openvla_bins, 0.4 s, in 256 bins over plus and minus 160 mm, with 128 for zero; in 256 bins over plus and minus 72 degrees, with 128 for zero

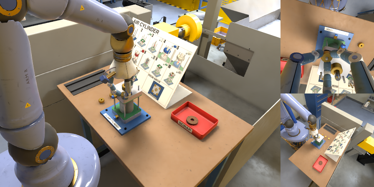R -60 0 760, -2 77 64, -40 -59 70, 20, tips 0 -18 145, 14 8 145, -16 10 145. Base. Camera 646, 3 -77 -64

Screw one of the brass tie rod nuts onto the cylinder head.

128 128 128 128 127 127 13 128 110 137 148 140 142 106 140 143 128 128 128
